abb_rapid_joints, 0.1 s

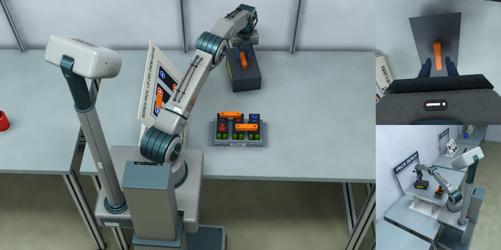R joints 25 62 6 51 -6 67 -32, 697 -262 128, 0 0 -100, 22 -98 0, 36. Torso joints 614. Base. Camera -894 -258 1660, 61 10 -79, 10 -99 -5
MoveAbsJ [24.8,62.5,5.8,51.4,-5.5,66.6,-32.4], vmax, fine, tool0;
g_MoveTo 36.2;
Set_torso [614.2];
Set_base [0.0,0.0,0.0];

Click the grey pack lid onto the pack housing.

MoveAbsJ [24.8,63.8,5.7,51.9,-5.6,64.7,-32.3], vmax, fine, tool0;
